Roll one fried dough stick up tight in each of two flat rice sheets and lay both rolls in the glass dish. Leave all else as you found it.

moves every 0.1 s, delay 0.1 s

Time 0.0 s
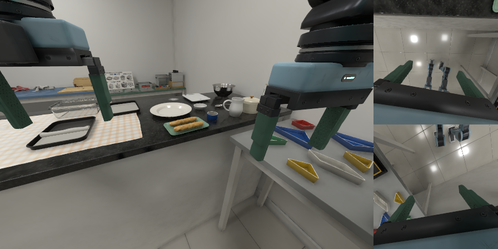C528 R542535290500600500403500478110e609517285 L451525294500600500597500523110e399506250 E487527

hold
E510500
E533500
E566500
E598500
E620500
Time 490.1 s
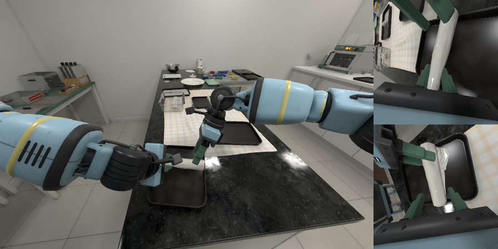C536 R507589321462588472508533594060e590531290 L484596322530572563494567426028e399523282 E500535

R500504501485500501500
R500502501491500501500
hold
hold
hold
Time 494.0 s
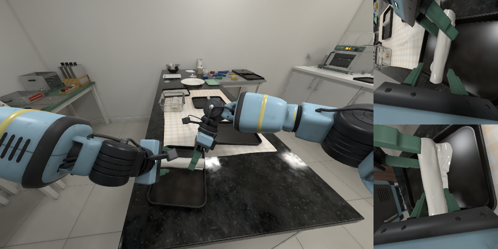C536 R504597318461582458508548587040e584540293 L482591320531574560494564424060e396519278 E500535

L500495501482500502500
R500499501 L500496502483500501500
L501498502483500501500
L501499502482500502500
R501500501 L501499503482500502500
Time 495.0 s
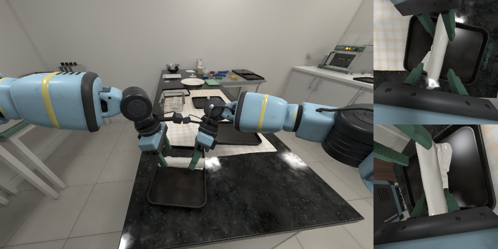C536 R504597318461582458509548587040e584540293 L483589321525597503491505401060e403521283 E500535

L500501503482500501500
R499499500 L501501503482500501500e521511512
L501502503483500502500
L501502503484500502500
L501505502483500502500
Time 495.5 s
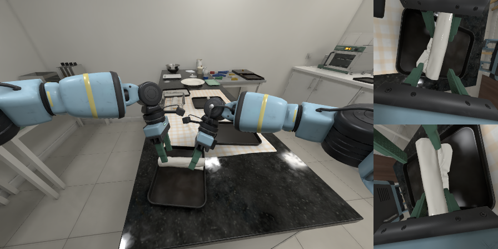C536 R504597318461582458508548587040e584540293 L483589323522593471491472404060e413528289 E500535

L501504501484500502500
L501503500490500501500
hold
hold
hold
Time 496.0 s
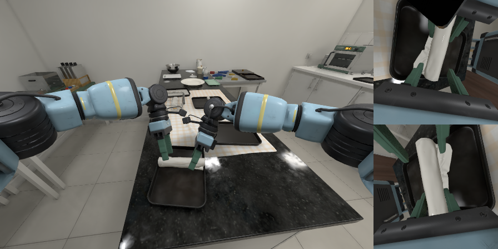C536 R504597318461582458509548587040e583540293 L483591323520585451492452413060e421535293 E500535

hold
L500503499500500500497
L500506497
L500508496
L501508496500501501500
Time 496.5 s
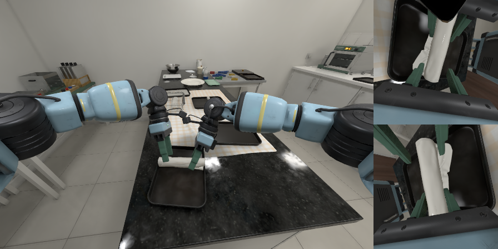C536 R504597318461582458509548587040e584540293 L483592323520585451492452413057e421535293 E500535

L502508496
L503507496
L502506495e498498499
L501506495500500500503
hold
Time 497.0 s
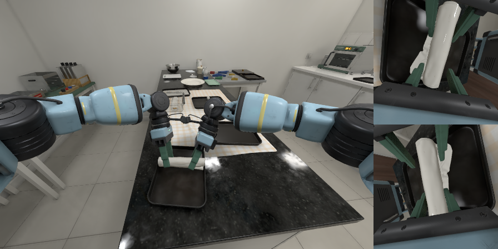C536 R504597318461582458509548587040e584539293 L484596320519585451492452413059e420535293 E500535

L501501500500500500497
hold
hold
L500499500500500500497
hold
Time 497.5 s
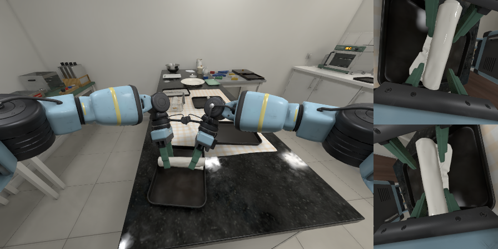C536 R504597318461582458509548587040e584539293 L484596320519585451492452413054e420535293 E500535

L500500500500500500497
hold
L500500500500500500497
hold
L500500500500500500497
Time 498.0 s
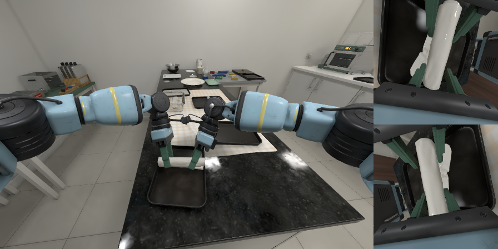C536 R504597318461582458508548587040e584539293 L484596320519585451492452413048e420535293 E500535

hold
L500500499500500500497
hold
L500499500500500500497
R500500501500501500500
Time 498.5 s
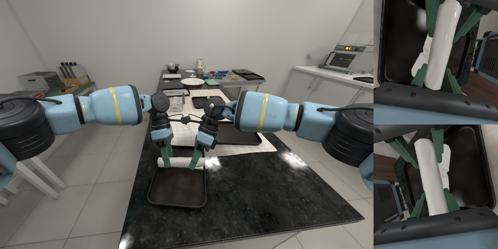C536 R504596318461582458508548587040e584539293 L484596320519585451492452413040e420535293 E500535

L500500499500500499497
L500500499
L500500499500500500500
hold
hold
R500501500505501499500 L500500500504501499500
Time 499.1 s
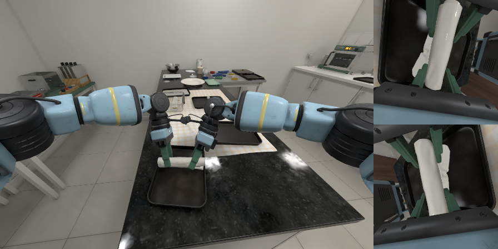C536 R504596318461582458508549587040e584539293 L484596320520585452492452412040e420535293 E500535

R500501500509501499500 L500500500509501499500
R500500500512500499500 L500500499512500498500
R500500500512500499500 L500500499512500498500
R500500501513500499500 L500501500513500498500
R500501502514501498500 L500501501514500499500e487487493
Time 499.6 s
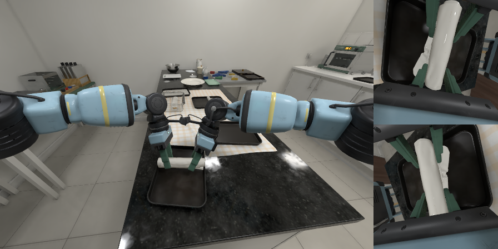C536 R504597318462588472509534594040e587535291 L484597320521592466491467406040e414532291 E500535

R500501502515501498500 L500501501515500499500
R500500501516500498500 L500501501515500498500
R500501501517500498500 L500501501516500498500e487487491
R499500502517500499500e501478493 L499500501517500498500
R500499501518500499500 L500500500518500498500
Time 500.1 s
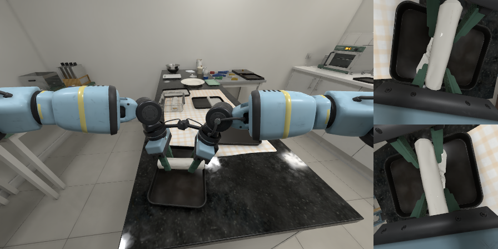C536 R504598319465594498510505599040e591527288 L484598321523597493491495401040e407526286 E500535

R500498501518501498500 L500500500518500498500
R500499502518501498500 L500500500518500498500
R500499502518500498500 L500500501518500498500e496486492
R500499501517500498500 L500500501517501499500
R500499500516500498500 L500499501516501499500
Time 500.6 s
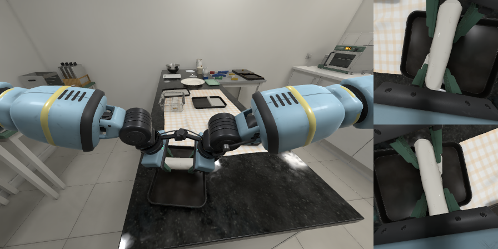C536 R504598319468590530509472596040e589516285 L484598321527593526492529405040e402518282 E500535

R500499501515500499500 L500499501515500499500
R500498501514500499500 L500499501514500499500
R501498501513500499500 L500499501513500499500
R500498500513500499500e495502503 L499499500512500498500
R500499500512500499497 L499499500512500498497
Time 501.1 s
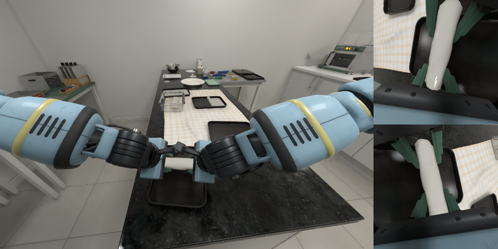C536 R504597320470579553508447584038e587514285 L484597322529582550492554416038e401518280 E500535

R500499500511500499500 L500499501511500499500
R501500500506500499497 L501500501507500500497
R500500500499500500500 L500500500500500500500
R500500500498500500497 L500501499497500500497
hold
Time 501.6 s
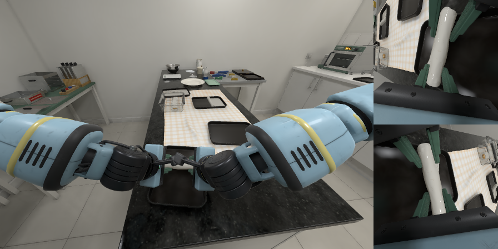C536 R504597320470572563507436576032e585516286 L484597322530573561493565424032e399522281 E500535

R500500500500500500497 L500500500500500500497
hold
R500500501500500500514
R500499502
R501497502500500500526 L500500500500500500497
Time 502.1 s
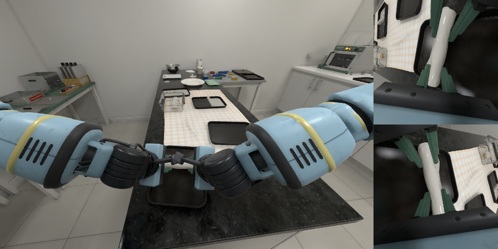C536 R504597320470572563507436577032e585516286 L484598322530574560494564424027e399522281 E500535

R502494500
R503490497
R505491493498500501500
R507495491494500501500
R506497493489499501500e515501494
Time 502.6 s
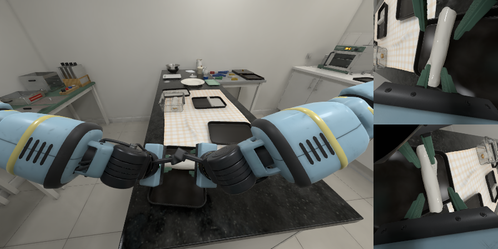C536 R505593319470573562508437577058e588514284 L484598322530574560494564424027e399522281 E500535

R503496498486500501500
R501496501485500502500
R500496502485500502500
R500497503485500501500
R500498503485500501500
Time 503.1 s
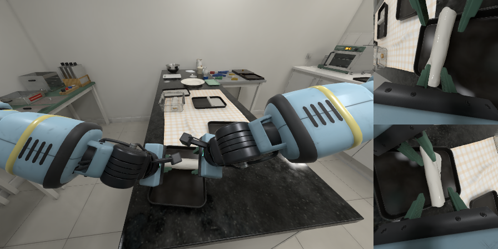C536 R507591318468585542509458590058e593512281 L484597322530574560494564424027e399521281 E500535

R500499503484500502500
R501500504484500502500
R501500504485500502500
R500500502485500501500
R500500502485500501500
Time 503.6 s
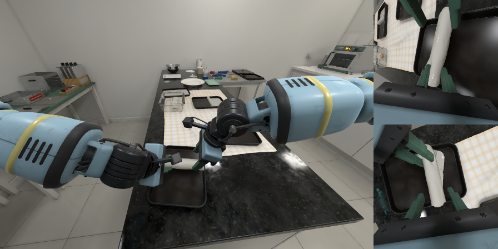C536 R507590320465592517510486599058e595518283 L484597322530574560494564424027e399521281 E500535

R500500502485500502500
R500501503485500502500
R500501503485499501500e491513508
R499501502485500501500
R499502502485500502500
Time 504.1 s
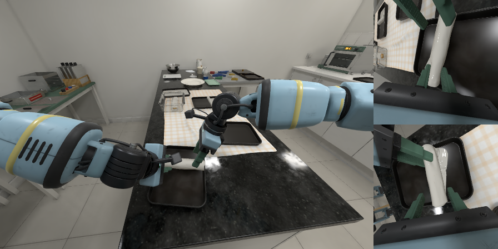C536 R507591321463592489509515598058e592526287 L484597322530574560494564424027e399521281 E500535

R499504502484500502500
R500504502485500501500
R500502501490500501500
R500501500
R500500499499500500500 L500500500
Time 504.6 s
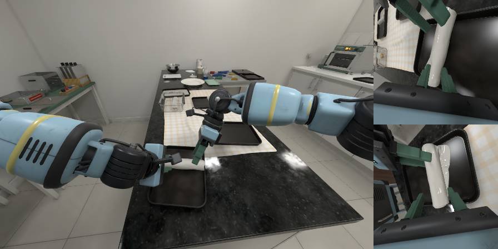C536 R507592322460585466508540591058e587534291 L484598322530574560494564424027e399521281 E500535

hold
hold
L500499502500500500513
L499497503500500500529
L498492500
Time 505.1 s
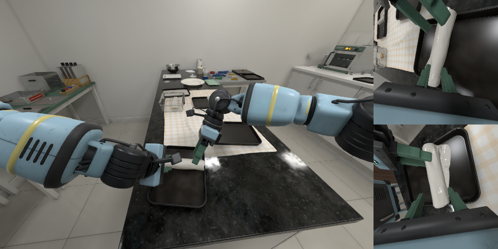C536 R507592322460585465508541591058e587535291 L484597322530574560494564424028e399521281 E500535

L497489496499500500518
L495491492496500501500
R500500500501500500505 L494495490492500502500e494493493
R500501500502500500500 L496497494488500502500
R500501500503500499500 L498497499485500501500e499496498
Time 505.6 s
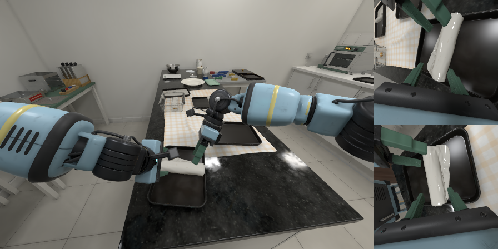C536 R507592322460585466508541591059e587534291 L482593319529578555493560420060e397518278 E500535

R500500500505500499497 L500496502484500501500e500501501
R500501500506500499500 L500498503483500502500
R501503499507500499500 L501500504483500502500
R501500499508500500500 L501499505483500501500
R501501498508500500500 L501502504483500501500
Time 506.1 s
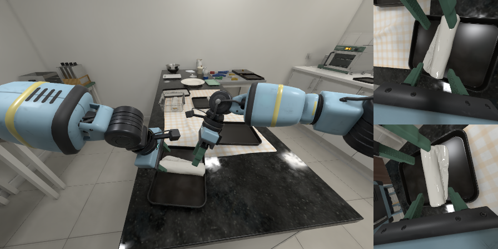C536 R507593321462589474509531595060e589532290 L482592320526592530492533406060e398518279 E500535

R500501499508500499500 L501501504483500502500
R500502499507500499500 L501501503483500502500
R501501500506500499500e502491497 L501502503483500501500
R501501500505500499500 L501502503483500501500
R500501499504500500500 L502502503485500502500
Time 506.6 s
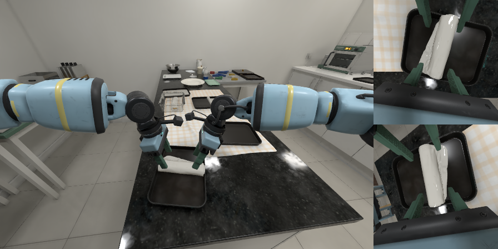C536 R507594321463592487509518598060e592528288 L482593322524597499491501400060e404524285 E500535

R500501500503500500500 L502502502491500501500
hold
hold
L499500500
hold
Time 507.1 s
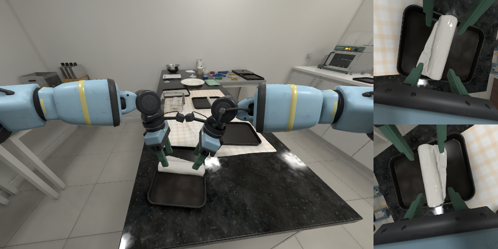C536 R507594321463593491509513599060e592527288 L483594323523596485491486401060e408528288 E500535

hold
R500502498501500500505 L500502499501500500505
R499504496503500500500 L501505497503500500500
R498505495504500500500 L501506496504500500497
R498506496504500500497 L501506496504500500500e498496498
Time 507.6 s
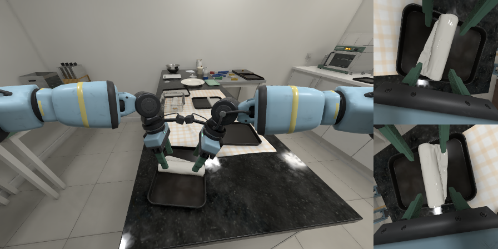C536 R507595320463593493509511599065e593527287 L483595322523597487491489401065e407528287 E500535

R498507498503500499500 L501507497503500500500
R497508499 L502508498502500500500
R497508500501500500500 L501509499502500500500
R498509500501500500500 L501509499
R497509500501500500500 L502509499
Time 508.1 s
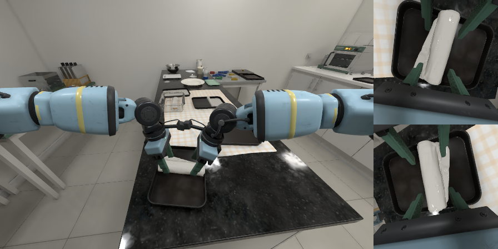C536 R506599319464593497509507599062e592527288 L483599321523597492491494401062e407527287 E500535

R497509500501500500500 L504509500
R498506500 L503506501501500499500
L501502500
L500500499500500500500
R500499500500500500497 L500499500500500500497
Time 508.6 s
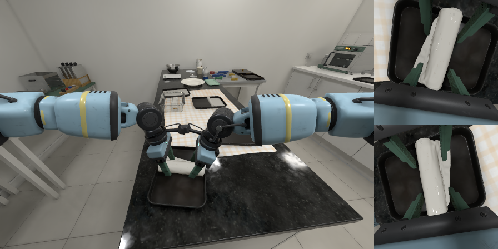C536 R505602319464593498509506599062e591528288 L484602321524597493491495401062e407529288 E500535

hold
R500500501
R500500501500500500497 L500500500500500500497
R500500500
R500500500500500500497 L500500500500500500497
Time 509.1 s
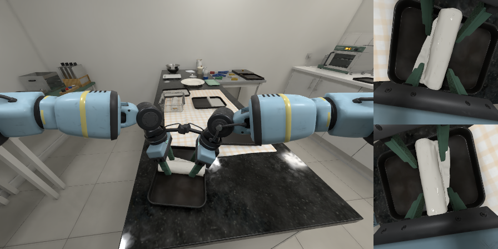C536 R505602319464593498509506599056e591528289 L485602321524597493491495401056e407529288 E500535

hold
R500500500500500500497 L500500500500500500497
hold
R500500500500500500497 L500500500500500500497
hold
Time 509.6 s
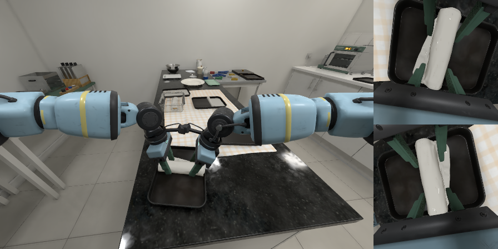C536 R505602319464593498509506599047e591528289 L485602321524597493491495401047e407529288 E500535

R500500500500500500497 L500500500500500500497
hold
R500500500500500500497 L500500500500500500497
hold
R500500500500500500497 L500500500500500500497
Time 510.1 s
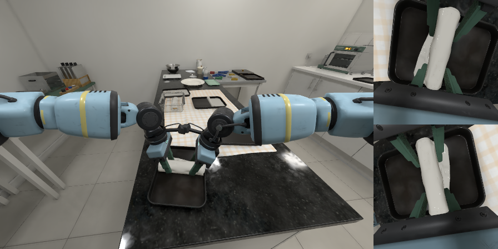C536 R505602319464593498509506599040e591528289 L485602321524597493491495401041e407529288 E500535

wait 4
R500498499504500500500 L500498498504500500500
R500495498508500499500 L500496497508500500500e494488494
R500493497510500499500e499480494 L500494496510500499500
R499494497511500499500 L499494496510500499500
R499494498512500499500 L499494497511500499500
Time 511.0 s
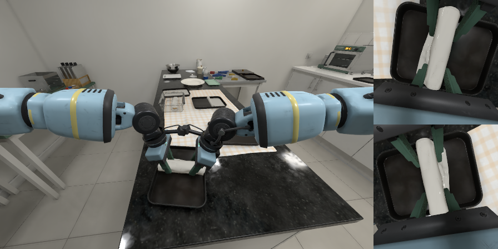C536 R505600318465593507509496600040e591523287 L484600320524597503491505401041e405525286 E500535

R499495499512501499500 L500495498512500499500
R500494499513501498500 L500494498513500499500
R500494498514500498500e497488495 L500495497514500499500
R500495498515500499500e501497498 L499496497515500499500e496488492
R500495499516500499500 L500496498515501498500
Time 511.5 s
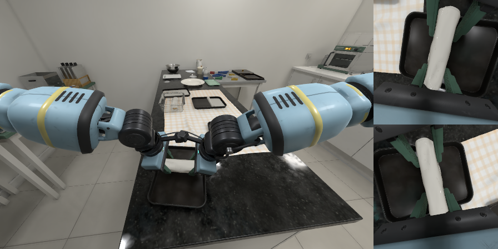C536 R504597317467590529509472596041e589514284 L484598319526593526492529405041e402519282 E500535

R500495500516500498500 L500496498515501499500
R499496499516500498500 L499498498515500499500
R499497499515501499500 L499499498515500499500
R500498499515501499500 L500499498514500499500e498506502
R500498499514500499500 L501499498513501499500
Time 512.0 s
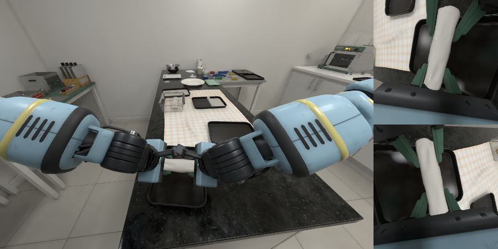C536 R504595316469579554508446584040e588514284 L484596318528581551493555417041e400518280 E500535

R500497498513500499500 L500498498513501499500
R499496498512500499500 L500497497512500499500
R498496498512500499500e490503504 L500496497511500499500
R499496498511500500500 L500496497510500499500e501506503
R499496498509500500500 L500497496509501499500
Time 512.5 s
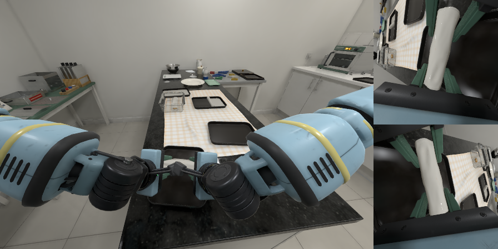C536 R504593315471564571506427568041e584516286 L484594317530566569494573432041e399522281 E500535

R500497500506501500500 L501498497506501500500
hold
L500501500
R500500500500500500500
L500501499499500500517
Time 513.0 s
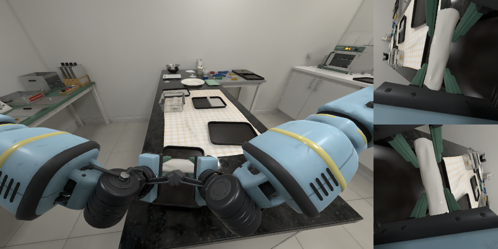C536 R504593315471558577506421561041e582518288 L484593316531559575495579439041e399524282 E500535

hold
L500501500
R500500500
L499500500
L498497497
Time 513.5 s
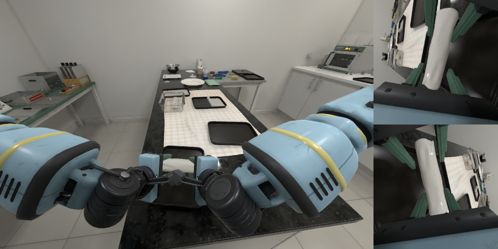C536 R504593315471558577506421561041e582517288 L484593316531560574495579439058e399524282 E500535

L496493493500500501500
L496491489498500501500
L497490489496500501504
L497491492492500501500
L497493497487500501500
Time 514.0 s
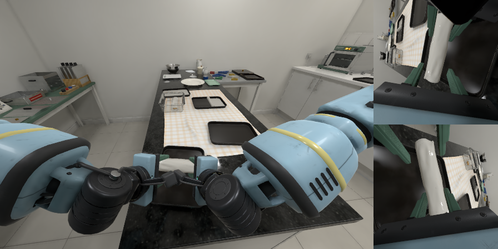C536 R504593315471558576506421561041e582518288 L482589311530563571494576435062e397521280 E500535

L498494501484500501500
L500495502483500502500e495492492
L500497503483500502500
L500498503482500502500
L500497504482500501500
